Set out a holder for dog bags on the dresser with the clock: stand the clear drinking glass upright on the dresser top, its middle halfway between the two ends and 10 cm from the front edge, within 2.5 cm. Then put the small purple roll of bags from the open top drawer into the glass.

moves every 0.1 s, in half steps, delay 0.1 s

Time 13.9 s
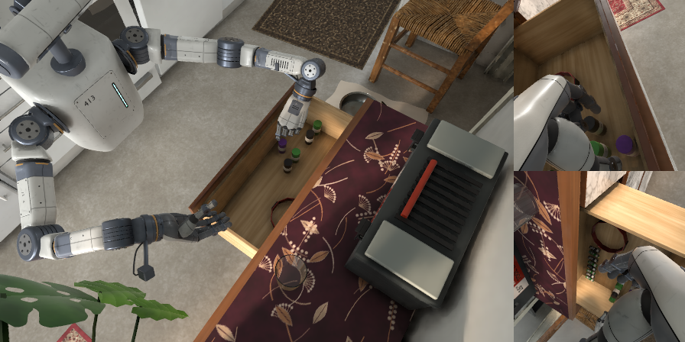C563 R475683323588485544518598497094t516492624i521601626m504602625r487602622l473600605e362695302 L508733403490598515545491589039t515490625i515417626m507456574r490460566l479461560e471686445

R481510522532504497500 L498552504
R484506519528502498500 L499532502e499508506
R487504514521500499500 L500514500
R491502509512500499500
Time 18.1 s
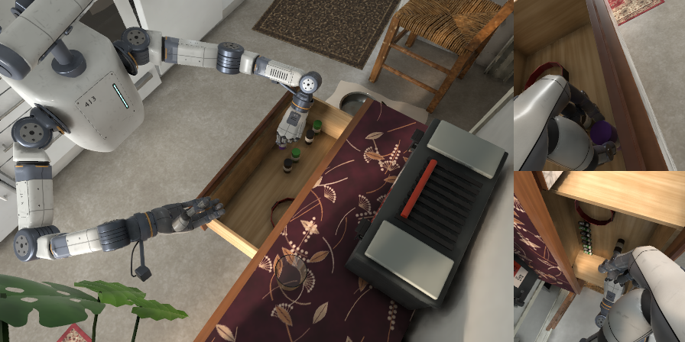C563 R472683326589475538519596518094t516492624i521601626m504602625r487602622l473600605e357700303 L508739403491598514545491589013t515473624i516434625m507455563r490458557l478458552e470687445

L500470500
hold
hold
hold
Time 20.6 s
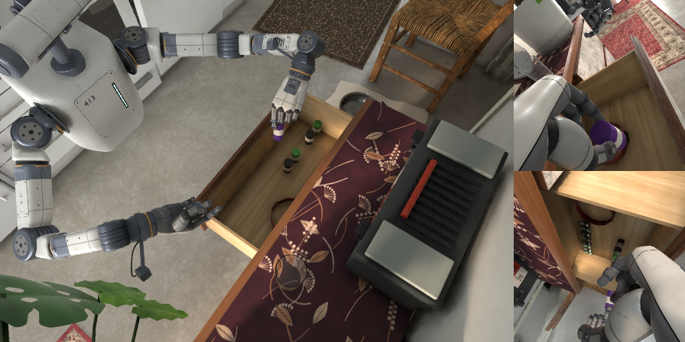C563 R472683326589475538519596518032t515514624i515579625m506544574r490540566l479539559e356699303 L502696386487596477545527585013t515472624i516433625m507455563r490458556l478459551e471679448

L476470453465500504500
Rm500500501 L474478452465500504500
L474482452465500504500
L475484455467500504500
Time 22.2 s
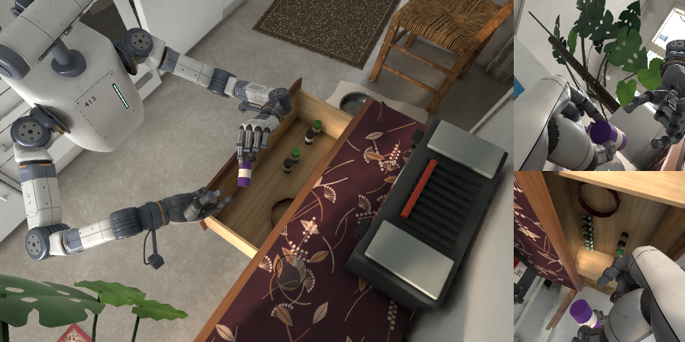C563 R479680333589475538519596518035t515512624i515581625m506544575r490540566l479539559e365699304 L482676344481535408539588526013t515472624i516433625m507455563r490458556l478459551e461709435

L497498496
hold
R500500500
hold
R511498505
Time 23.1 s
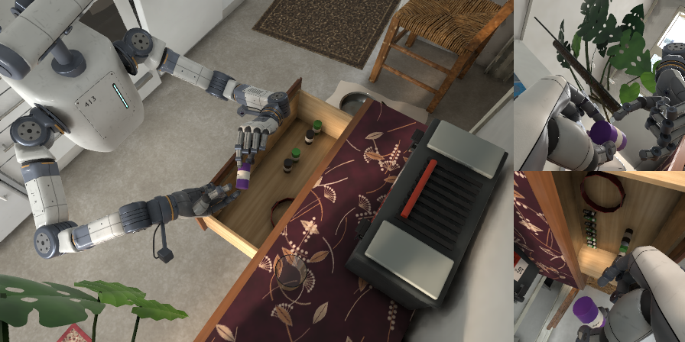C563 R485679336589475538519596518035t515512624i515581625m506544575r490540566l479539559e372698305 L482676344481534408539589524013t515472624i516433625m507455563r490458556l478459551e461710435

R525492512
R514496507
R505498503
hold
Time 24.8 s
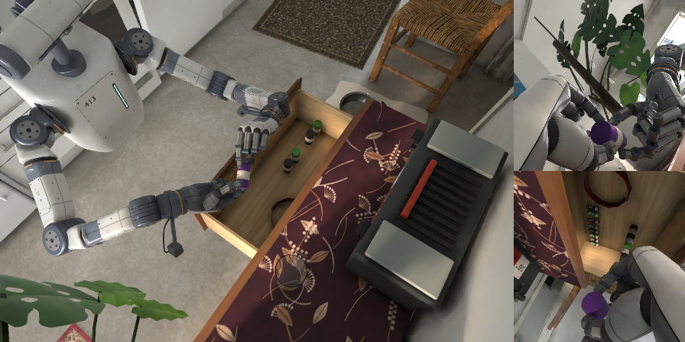C563 R489677337589475538519596518016t515524625i515566626m506543575r490540566l479539559e375697306 L482676344481534408539589524013t516473624i516434625m507455563r490457556l478459551e461710435

Rt500506499i501493498m500500498r500500499
Rt501512497i502488496m500500497r500500497l501500497
Rt501515496i502486495m500500497
Rm500500497r500500497
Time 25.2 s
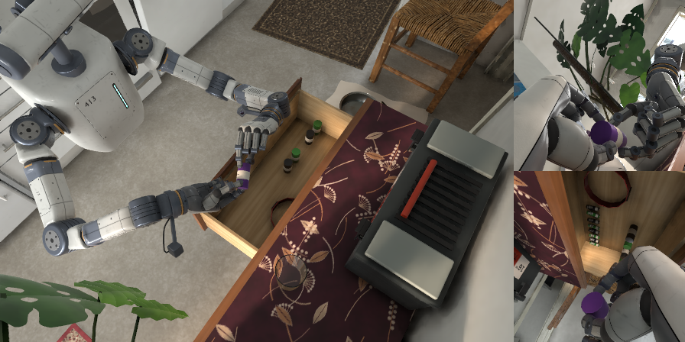C563 R489677338589475538519596518014t515525624i516565625m506544572r490540563l479539557e375697306 L482676344481534408539589524013t516473624i516434625m507455563r490457556l478459551e461710435

Rt501515496i502486496m500500497r500500497l501501498
Rm500500497r500500497l501501498
Rm500500497r500500497l500500498
Rm500500497r500500497l500500498 Lt500492498i501508498
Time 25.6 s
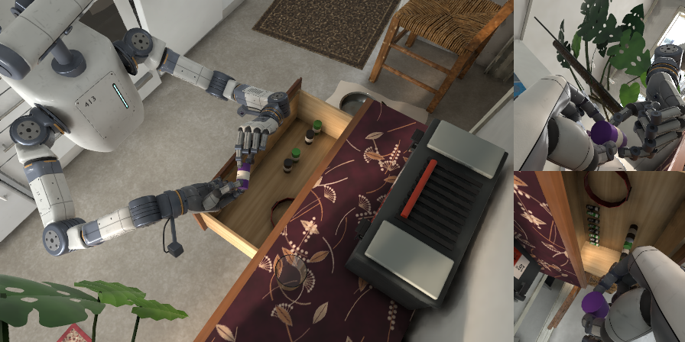C563 R489677338589475538519596518014t515526624i516565625m506544568r491540560l479540554e375697306 L482676344481534408539589524013t516473624i516434625m507455563r490457556l478459551e461710435

Lt500499500i500501500
Rm500500497r500501498l500501498 Lt500502500i500498500
Lt500503500i500496500
Lt500508500i500492500m500501502r500501501l500501501
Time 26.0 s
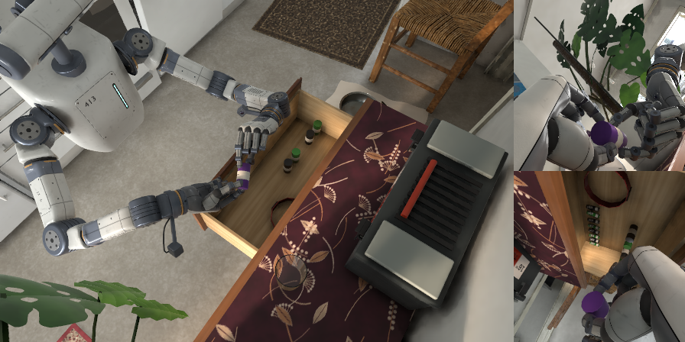C563 R489677337589475538519596518014t515526624i516565625m506544565r491540558l479540552e375697306 L482676344481534408539589524017t516475625i515431625m507455563r490457556l478459551e461710435

Rm500501498r499501499l500501499 Lt500513499i500489500m500501505r500500503
Lt500510500m500502507r500501504l500501504
Lm499501507r500501503
Rr500502499 Lt499501500m499500506r500503504l501501506
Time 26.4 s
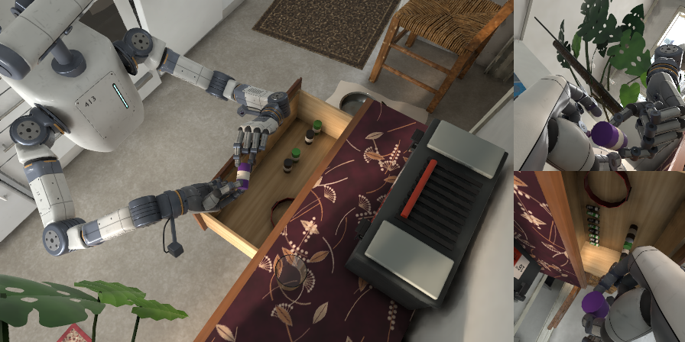C563 R489678338589475538519596518014t515526624i516565625m506545563r490541557l478541551e375697306 L482676344481534408539589524033t516487624i515421625m507457570r490458560l478460554e461710435

Lr500502504
Lr500502503l501501504
Lr500500502
L499498506r500500502
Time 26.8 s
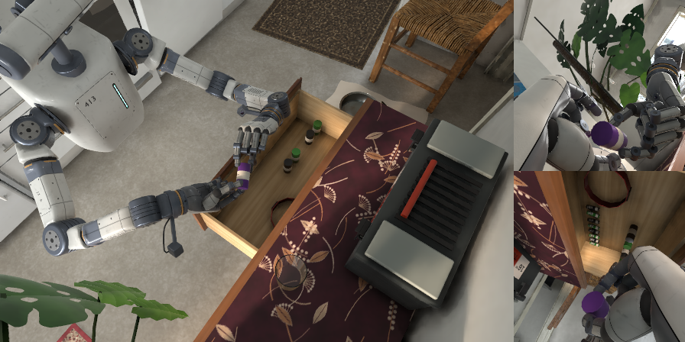C563 R489677337589475538519596518014t515526624i516565625m506545563r490543556l478541551e375697306 L482676344481534408539589524033t515487624i515420625m506456574r490461564l479461559e461710435

L499494522
R499500493 L499488539r500499501
R498500477493500501500 L499480559e503498550
R498498462486500502500 L498476570e501494558
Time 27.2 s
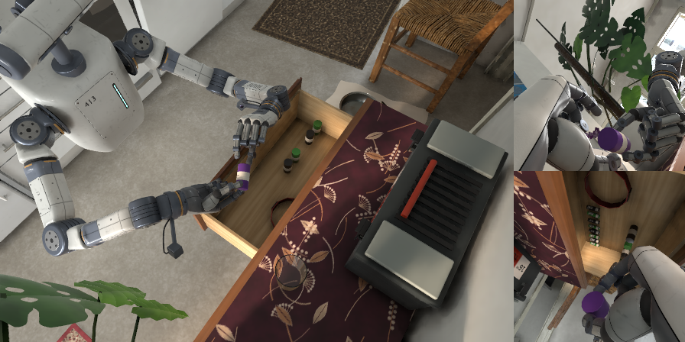C563 R489678335589476538519597516014t515526624i516565625m506545563r490543556l478541551e375697306 L481674352481534408539589524033t515487624i515420625m506456574r490460566l479461560e461710442

R502492453477498502500 L497476576
R506490450472498502500 L499478568
R509488453468500503500 L500482553
R511484459465502504500 L500488533
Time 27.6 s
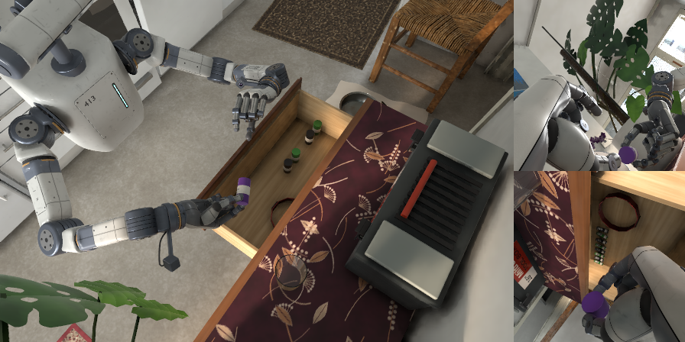C563 R490677326589485543517598497014t515526624i516565625m506545563r490543556l478541551e376691305 L481669366481534408539589525033t515487624i515420625m506456574r490460566l479461560e460709452

R513482462463502505500 L499494515
R513482467463500505500t502514497
R514480469465500504500
R515478472465502504500
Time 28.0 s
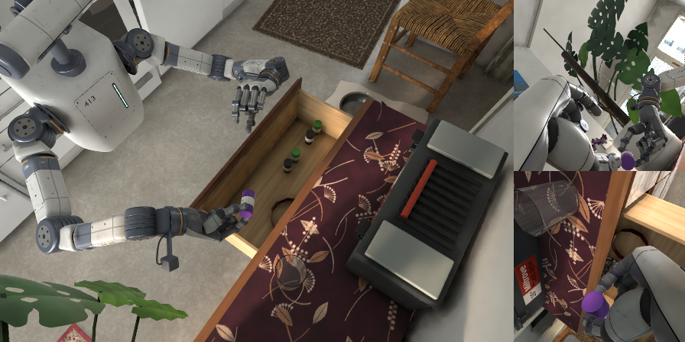C563 R493676319589500545515594471014t515526624i516565625m506545563r490543556l478541551e380683304 L481668368481534408539589524033t515487624i515420625m506456574r490460566l479461560e460709453

R515480474465502504500 L500500500
R515480474465500504500
R515480474464500505500
R516480475463500503500
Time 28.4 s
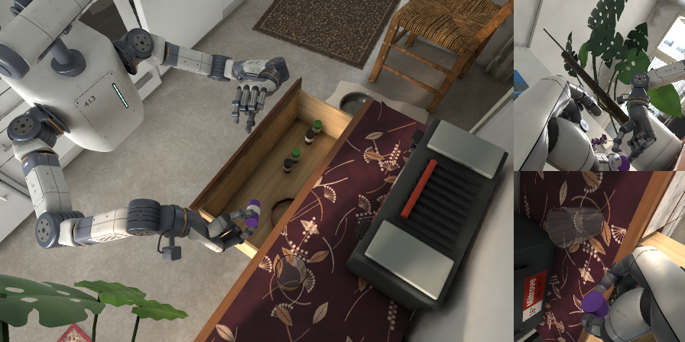C563 R496674313589514543513584447014t515526624i516565625m506545563r490543556l478541551e385676306 L481668368481533408539589524033t515487624i515420625m506456574r490460566l479461560e460709453

R516480475463500503500
R516482475465500504500
R517480473465502504500
R519482474463502503500
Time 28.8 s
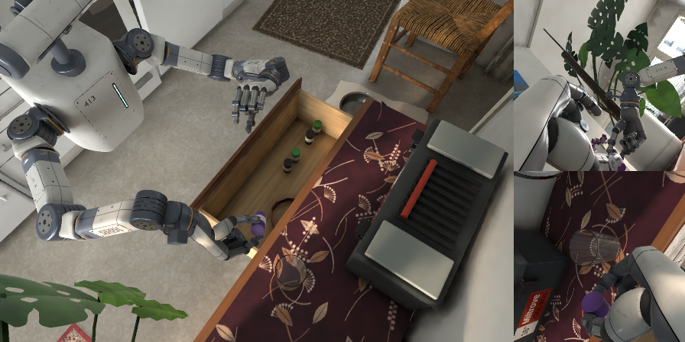C563 R500672307589527538511567426014t515526624i516565625m506545563r490543556l478541551e388670308 L481668368481534408539589524033t515487624i515420625m506456574r490460566l479461560e460709453

R519484474463500503500
R519488474465500504500
R522490473465502504500
R523492473465502504500
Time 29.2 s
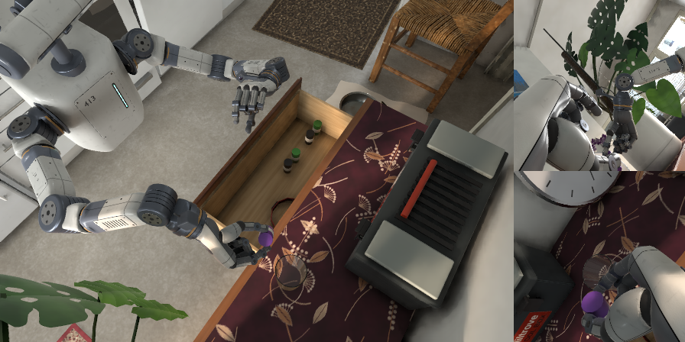C563 R504671300588538529510545411014t515526624i516565625m506545563r490543556l478541551e392666311 L481668368481534408539589524033t515487624i515420625m506456574r490460566l479461560e460709453

R525492474467500504500
R525496474468500503500
R527498475468500503500
R527502475471500502500
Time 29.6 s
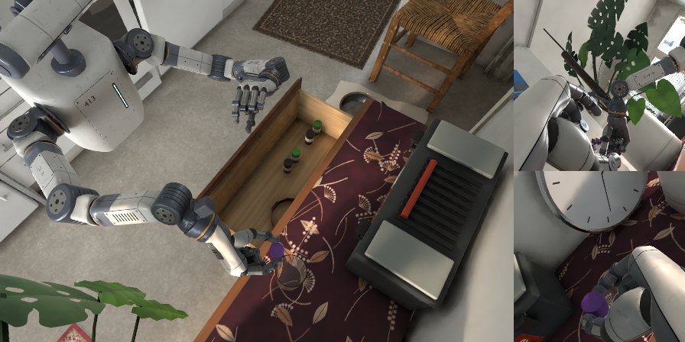C563 R510671293587546519510522403014t515526624i516565625m506545563r490543556l478541551e397663315 L481668368481534408539589524033t515487624i515420625m506456574r490460566l479461560e460709453

R532502475471502502500
R530504474472502502500
R524504482479500501500
R514504489488500501500
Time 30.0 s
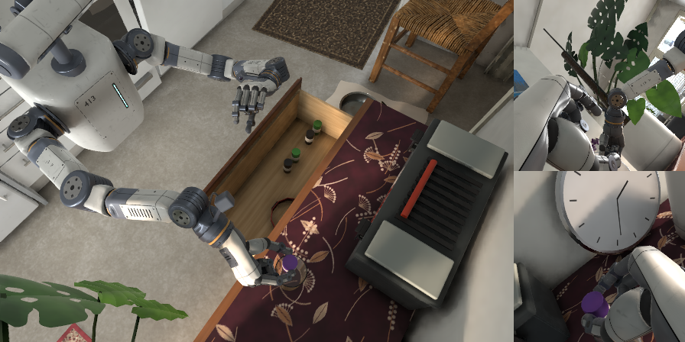C563 R516673287586550510510503401014t515526624i516565625m506545563r490543556l478541551e404662322 L481668368481534408539589524033t515487624i515420625m506456574r490460566l479461560e460709453

R507502494
R503500499498502499500
hold
hold
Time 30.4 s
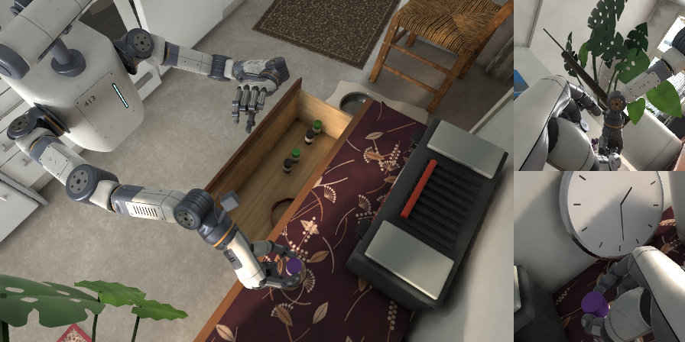C563 R517673286586550508509500400014t515526624i516565625m506545563r490543556l478541551e405662324 L481668368481534408539589524033t515487624i515420625m506456574r490460566l479461560e460709453

R496516503
R496530505
R496542503
R499542502
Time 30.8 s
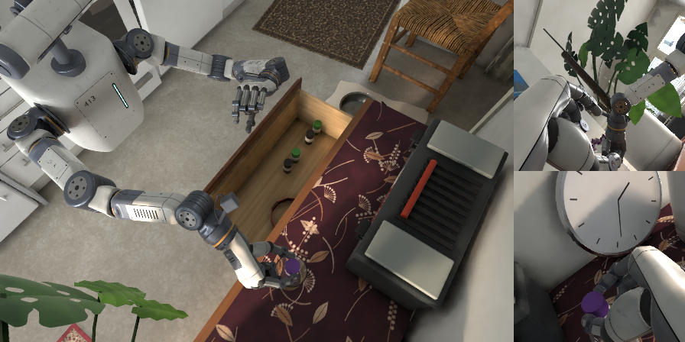C563 R516679286586550508509500400014t515526624i516565625m506545563r490543556l478541551e403665321 L481668368481533408539589524033t515487624i515420625m506456574r490460566l479461560e460709453

R499544502t503515496
R500542500
R500536500
R500528500
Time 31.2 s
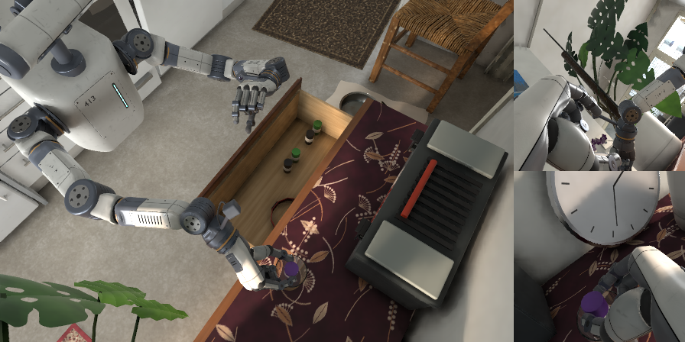C563 R516688286586550508509500400014t517526624i516565625m506545563r490543556l478541551e401670319 L481668368481534408539589524033t515487624i515420625m506456574r490460566l479461560e460709453

R500514500
hold
hold
Rt500511497i501489497
R500500500t500504499i500496499
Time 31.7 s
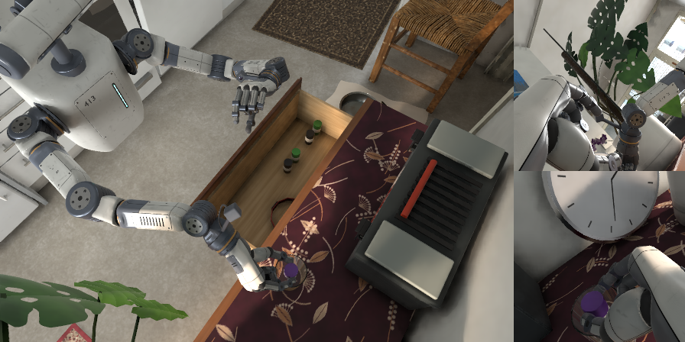C563 R516690286586550508509500400014t517526624i516565625m506545563r490543556l478541551e401671319 L481668368481534408539589524033t515487624i515420625m506456574r490460566l479461560e460709453

Rt500499500i500501500
Rt500497500i500503500
Ri500503500
hold
Ri500502500m500499503r500499502l500499501
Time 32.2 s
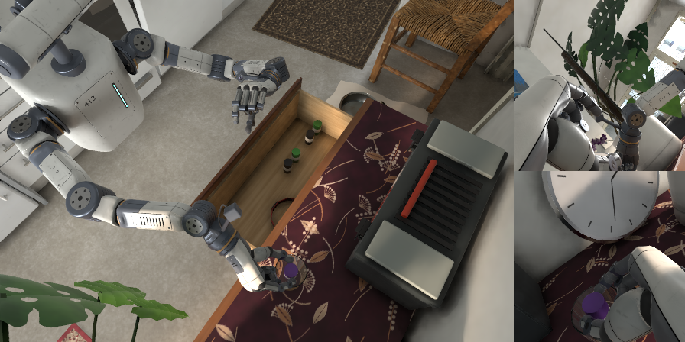C563 R516690286586550508509500400019t516523624i515568625m506545563r490543556l478541551e401671319 L481668368481534408539589524033t515487624i515420625m506456574r490460566l479461560e460709453

Rt499500500m500499506r500499504l500499503
Ri500501500m500500506r500497505l501497504
Ri500501500m500500506r500499506l501499505
R500498500m500500505
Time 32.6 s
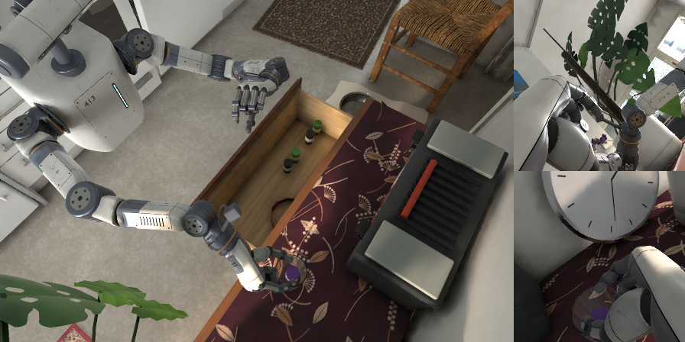C563 R516690286586550508509500400019t516522624i515570625m506544569r490540561l479539555e401671319 L481668368481534408539589524033t515487624i515420625m506456574r490460566l479461560e460709453

R495484502m500499503r500500503l500500503
R489468506m500500502
R476456518r500500502l500500502
R461450530m500500501
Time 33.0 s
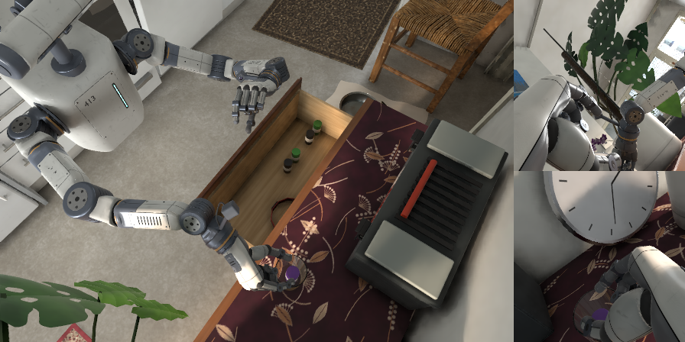C563 R514685287586550508509500400019t516522624i515571625m506543573r490540565l479539558e398669316 L481668368481534408539589524033t515487624i515420625m506456574r490460566l479461560e460709453

R443454542m500500501r500500501
R430464551
R426470554
R430474551
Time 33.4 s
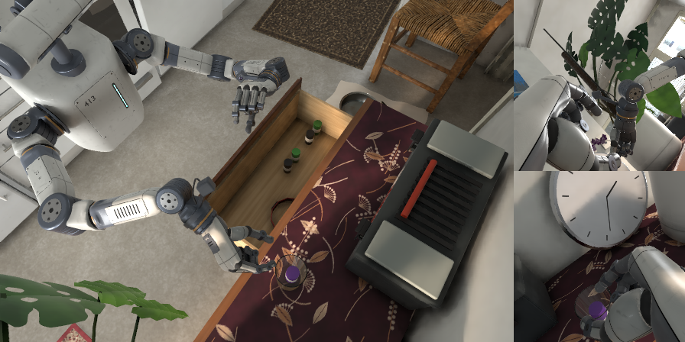C563 R501676297587549507508500400019t516522624i515571625m506543574r490540566l479539559e386666307 L481668368481533408539589524033t515487624i515420625m506456574r490460566l479461560e460709453

R446480541
R463486527
R482494514
hold
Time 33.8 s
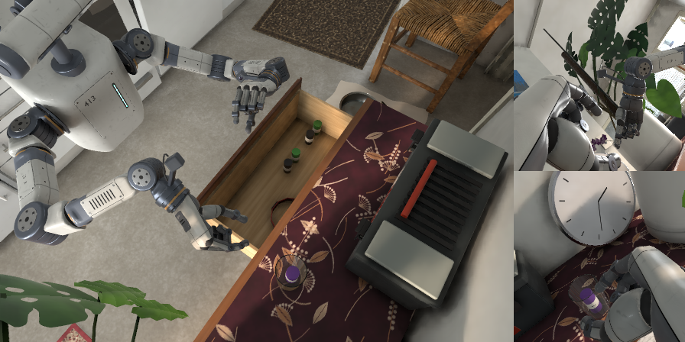C563 R490672304587549507509500400019t516522624i515571625m506543574r490540566l479539559e381665304 L481668368481533408539589524033t515487624i515420625m506456574r490460566l479461560e460709453

hold
hold
hold
hold
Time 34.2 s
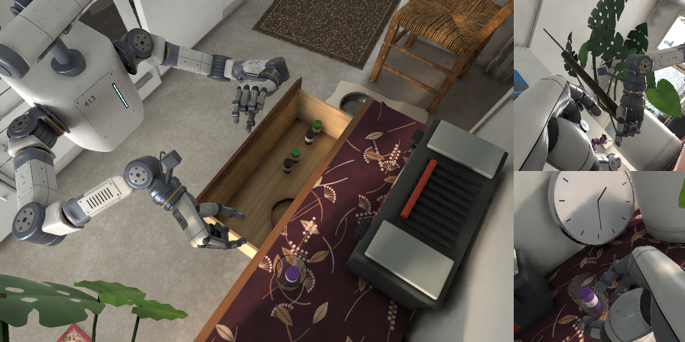C563 R490672304586550508509500400019t516522624i515571625m506543574r490540566l479539559e381665304 L481668368481534408539589524033t515487624i515420625m506456574r490460566l479461560e460709453

hold
hold
hold
hold
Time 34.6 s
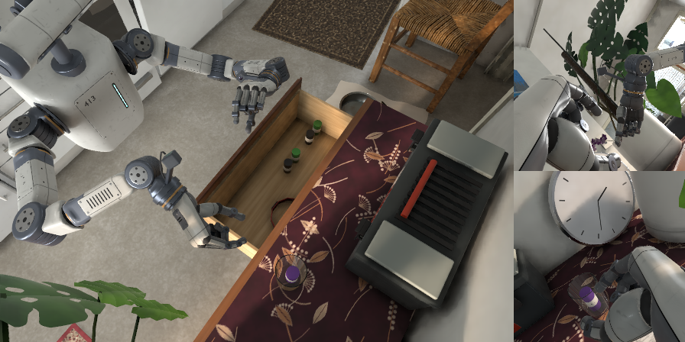C563 R490672304586550508509500400019t516522624i515571625m506543574r490540566l479539559e381665304 L481668368481534408539589524033t515487624i515420625m506456574r490460566l479461560e460709453

done
